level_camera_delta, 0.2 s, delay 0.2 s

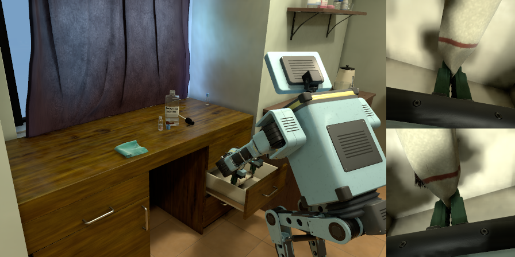R 438 993 1806, 1 98 18, -72 -12 68, 5. L 283 994 1640, -19 98 -2, 72 12 -68, 5. Base. Camera 1399, 1 36 93, 100 -4 0

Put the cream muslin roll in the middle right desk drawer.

R500519500498499498501 L499517500499500497499 B500500500
